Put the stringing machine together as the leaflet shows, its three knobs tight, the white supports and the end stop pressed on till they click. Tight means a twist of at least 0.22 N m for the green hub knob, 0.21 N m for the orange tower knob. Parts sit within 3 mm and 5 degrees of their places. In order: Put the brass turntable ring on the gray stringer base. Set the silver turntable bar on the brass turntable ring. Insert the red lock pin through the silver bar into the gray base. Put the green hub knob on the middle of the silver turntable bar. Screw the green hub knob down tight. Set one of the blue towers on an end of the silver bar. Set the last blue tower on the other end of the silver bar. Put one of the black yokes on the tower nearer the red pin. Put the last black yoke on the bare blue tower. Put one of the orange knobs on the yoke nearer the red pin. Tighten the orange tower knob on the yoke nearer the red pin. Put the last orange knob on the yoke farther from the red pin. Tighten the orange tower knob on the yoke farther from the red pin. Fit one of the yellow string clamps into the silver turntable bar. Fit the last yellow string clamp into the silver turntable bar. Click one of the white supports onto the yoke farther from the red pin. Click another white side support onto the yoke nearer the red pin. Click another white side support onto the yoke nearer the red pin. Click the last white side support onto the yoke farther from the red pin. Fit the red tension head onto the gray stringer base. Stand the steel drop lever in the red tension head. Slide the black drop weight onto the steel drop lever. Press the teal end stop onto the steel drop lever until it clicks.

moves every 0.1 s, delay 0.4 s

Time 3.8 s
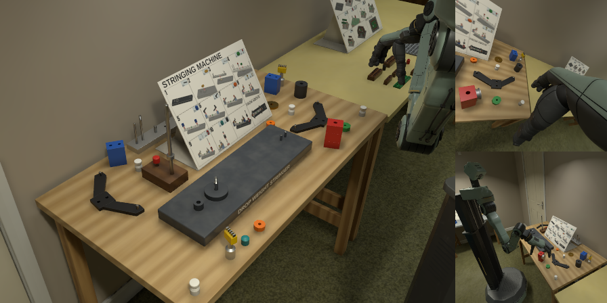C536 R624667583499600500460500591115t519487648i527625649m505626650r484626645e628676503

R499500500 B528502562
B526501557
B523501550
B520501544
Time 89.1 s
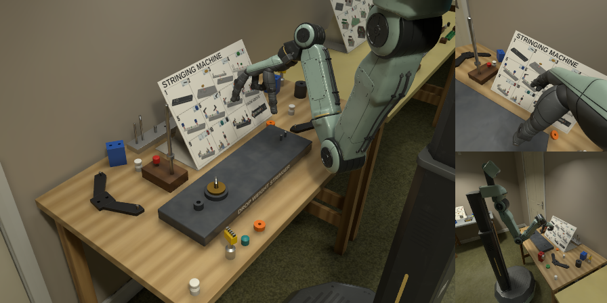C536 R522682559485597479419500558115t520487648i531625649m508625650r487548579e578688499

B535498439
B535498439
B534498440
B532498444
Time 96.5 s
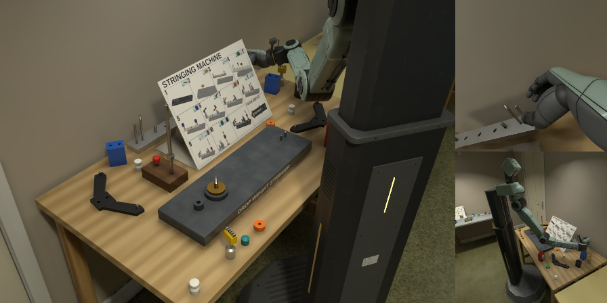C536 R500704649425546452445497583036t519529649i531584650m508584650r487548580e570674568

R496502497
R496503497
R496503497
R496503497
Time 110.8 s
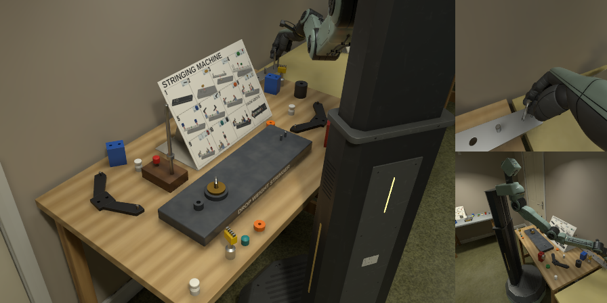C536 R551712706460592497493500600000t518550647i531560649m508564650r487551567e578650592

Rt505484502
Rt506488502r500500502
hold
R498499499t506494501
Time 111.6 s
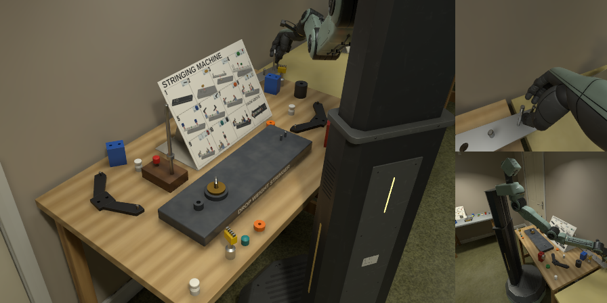C536 R552711706461592498493499600032t518526648i531577650m508577650r487548579e578650593

R498484501500499498500t503503500
R498482501500498498500t502504500
R499480502500498497500t501504500
R500480502500498497500t501504500
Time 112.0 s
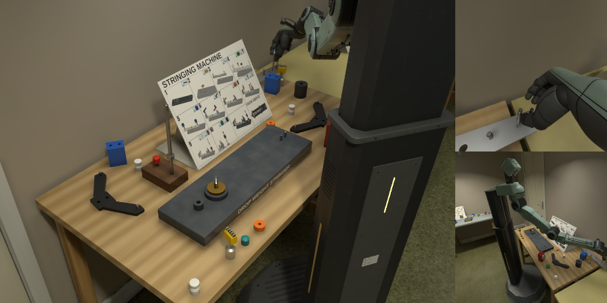C536 R552708707462592497492499600033t521525649i531577650m508577650r487548579e578650593

R500481501500498498500t499504500
R500484500500498498500t497503499
R500487501t497503499
R501491501499499499500
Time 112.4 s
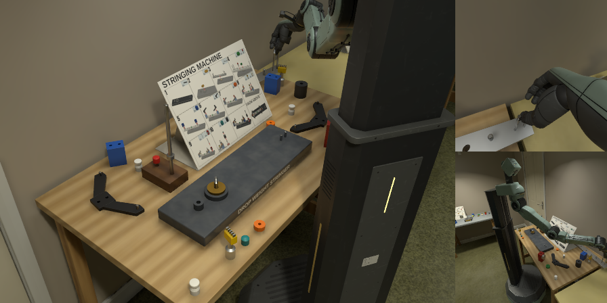C536 R551701707465594497490499599030t523528649i531577650m508577650r487548579e577649593

R501494501
R501497500500500499500
Rt500501500
hold
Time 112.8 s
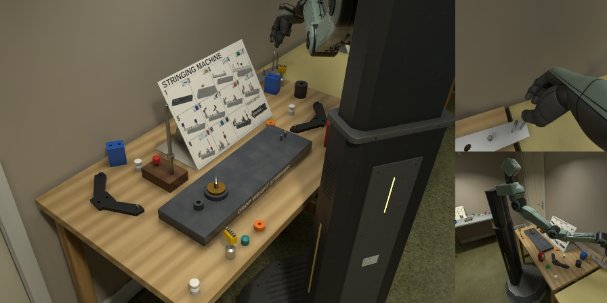C536 R552694707468595496487500599025t520533649i531577650m508577650r487548579e577647595

hold
R498500498500499500500t500498500i500502500m500503500
R496500496500497499500t500494500i500506500m500506500
R493499491501495498500t500491500i500509500m500509500
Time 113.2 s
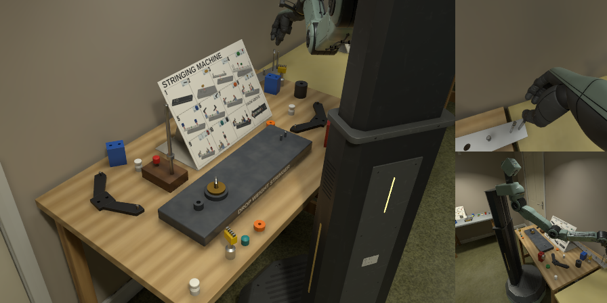C536 R552693707469595496487500599024t520534649i531577650m508577650r487548579e577647595

R490499487501494498500t500490500i500510500m500510500
R487499482501492497500t500489500i500511500m500510500
R484499479501489496500t500489500i500511500m500511500
R482499478501488496500t500489500i500510500m500510500
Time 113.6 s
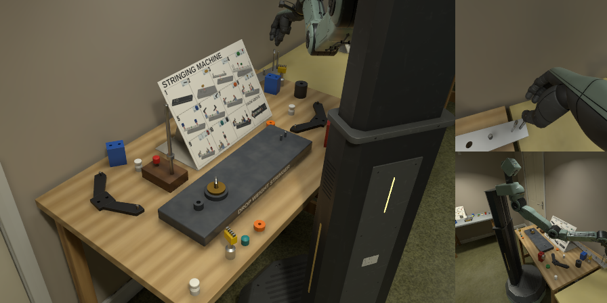C536 R551692706470595495484500599032t520531649i531582650m508582650r487548579e576647595

R482499478501488496500m500507500
R481499477501488496500
R480499477501488496500
R481501477501488496500
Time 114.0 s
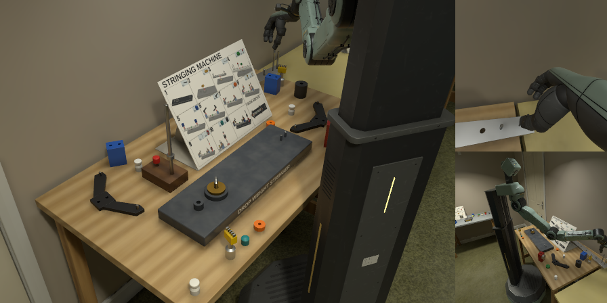C536 R545692698476597494470499596060t520517649i531596650m508596650r487548579e574653590

R481502478501489496500
R481504479501490496500
R482505480502490496500
R482508480502490497500
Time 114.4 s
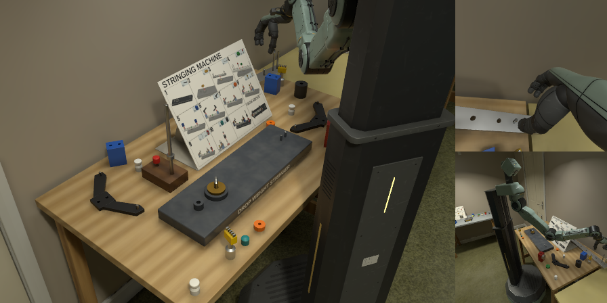C536 R536692686485599493452499588069t520512649i531600650m508601650r487548579e570660584

R482510481502491497500
R483512482501492497500
R484514484501493498500
R486517486502494498500
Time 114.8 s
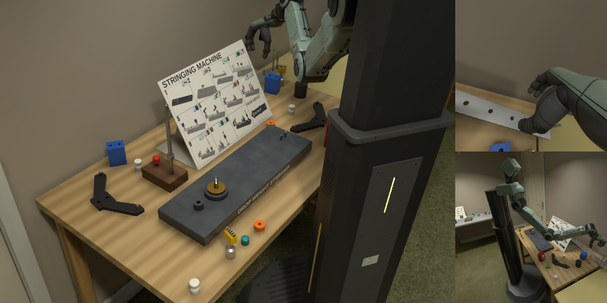C536 R529694678491599494441499580069t520512649i531600650m508601650r487548579e567664580

R489520488502496498500
R491522491502497498500
R493523493501497498500
R495521496501499499500
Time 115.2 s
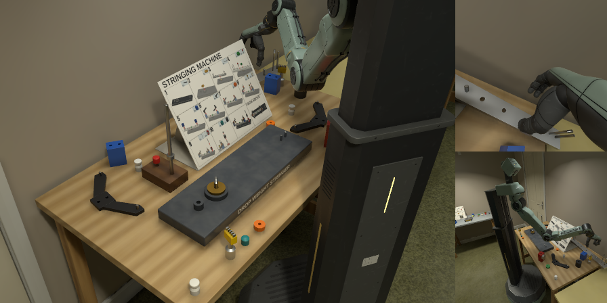C536 R522701670496600497431500572069t520512649i531600650m508601650r487548579e563669573

R497517497
R499511498501500500500
R500506499
hold
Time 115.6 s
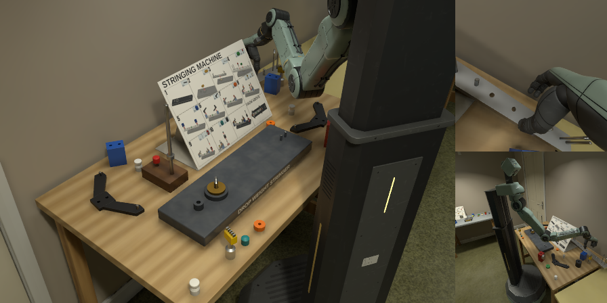C536 R518710667499600499428500570069t520512649i531600650m508601650r487548579e562672569

R499501500
hold
hold
R501500500
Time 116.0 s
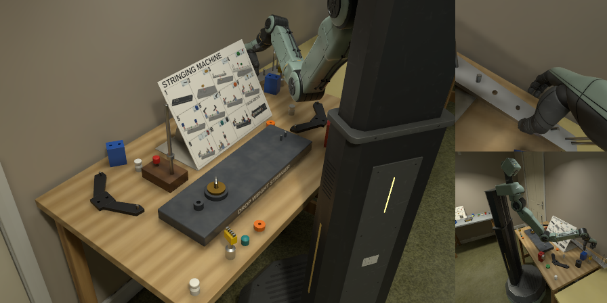C536 R518714667499600500428499570069t520512649i531600650m508601650r487548579e562673567

R501501500
R500504499499500501500
R499505498498500501500
R498506498498501502500
R498508498498501503500
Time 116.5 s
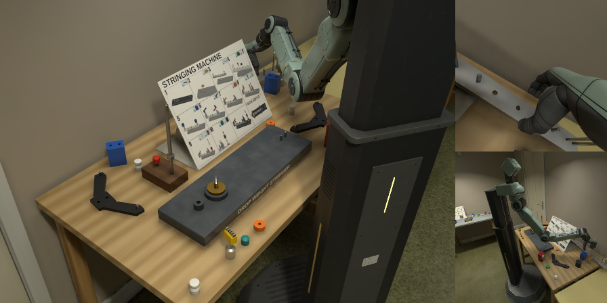C536 R518714667499600500428499570069t520512649i531600650m508601650r487548579e562673567

R499509497497501503500
R499509497497500502500
R499508497498500502500
R499506497498500502500
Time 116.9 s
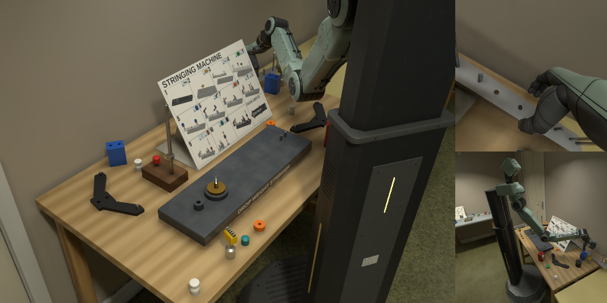C536 R517716666497600497429500570069t520512649i531600650m508601650r487548579e563673567

R499504498
R499502499
hold
hold
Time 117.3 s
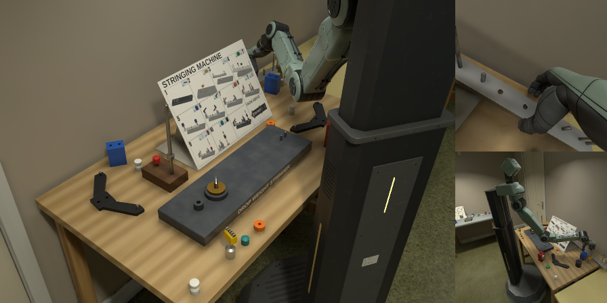C536 R517720665493600494429500570069t520512649i531600650m508601650r487548579e563673567

hold
R500501500
R501502500
R501503500
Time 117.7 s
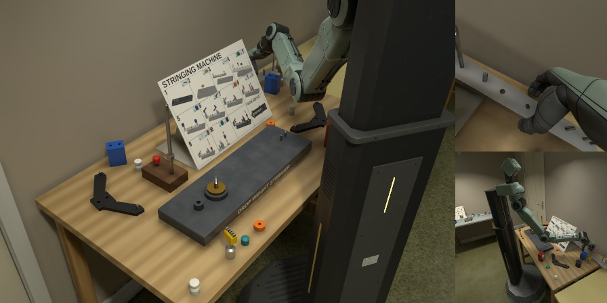C536 R516721664493599493429500570069t520512649i531600650m508601650r487548579e563674567

R500503500
R500503500
R500502500
R500503500
R500503500
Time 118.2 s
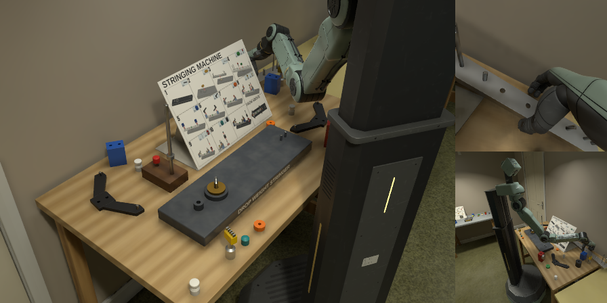C536 R517722664493599492429500570069t520512649i531600650m508601650r487548579e563674567

R500503500
R500503500
R500502499
hold
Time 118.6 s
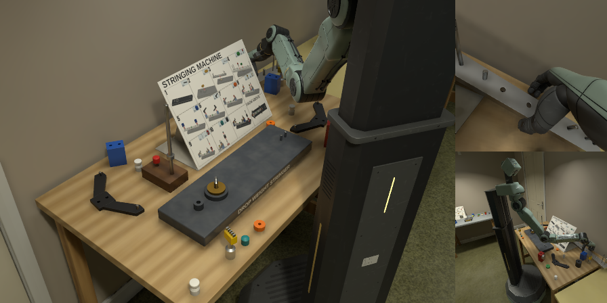C536 R517723664493599492429500570069t520512649i531600650m508601650r487548579e563674567

hold
hold
R499502499500501501500t500506500i500497500m500497500
Rt500507500i500495500m500495500
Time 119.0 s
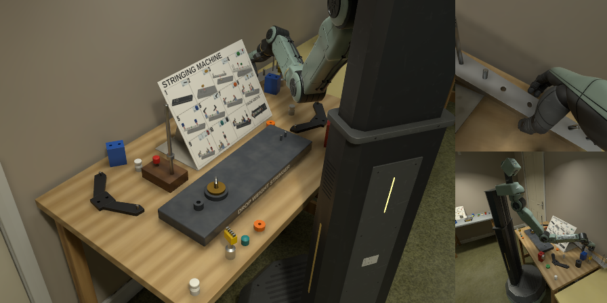C536 R517724664492599493429500570070t520512649i531600650m508601650r487548579e563674567

Rt500506500i500495500m500495500
R500501499t500504500i500495500m500495500
Rt500499500i500495500m500495500
Ri500495500m500495500
Ri500494500m500495500
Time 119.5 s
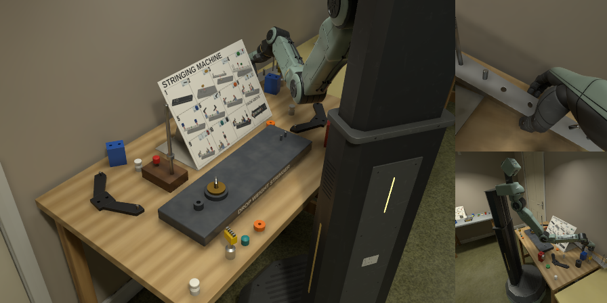C536 R516724664491599494430498571060t520517649i531596650m508598650r487548579e563674566

R500501500i500499500m500495500
Rm500495500
Rm500495500
Rt500507499i499495499m500498499
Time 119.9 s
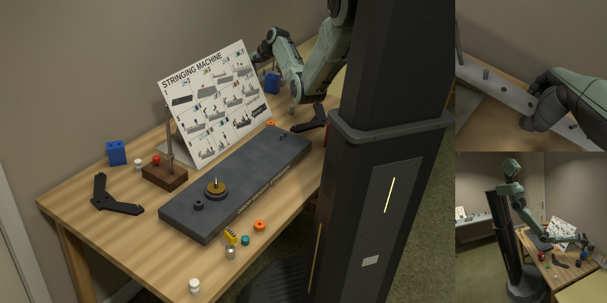C536 R516724664491599493430498571056t519517649i531591650m508593650r487548579e563674566

Rt501521497i499488498m500491498r500501498
Rt502533493i498482496m499485495r500500496
Rt503536491i498481496m499483495
Rt503537491i498479496m499481495r500500497
Rr500500497
Rr500500497
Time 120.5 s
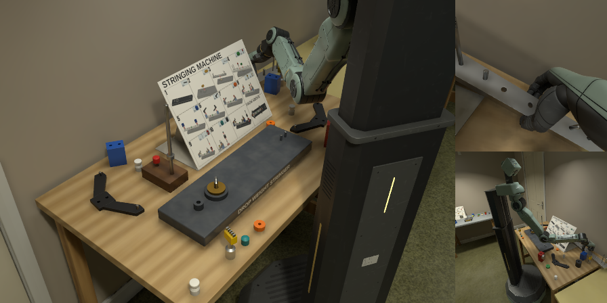C536 R516724664491599493430499571051t519520648i531589650m508590649r487549578e563674566

Rr500501497
Ri498480495r500501497
R501500500
R501499500r500501497
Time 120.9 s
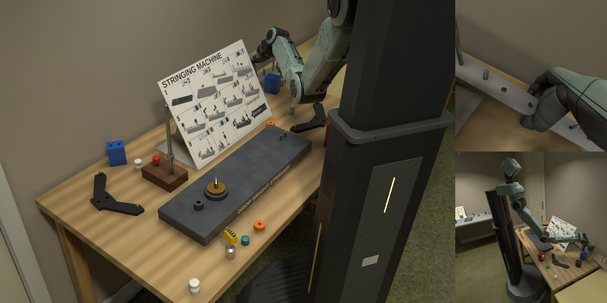C536 R516724664491599493430499571049t519520649i531589650m508589650r487548573e563674566

R501498500
R501496499
R501494499r500502499
R500492500
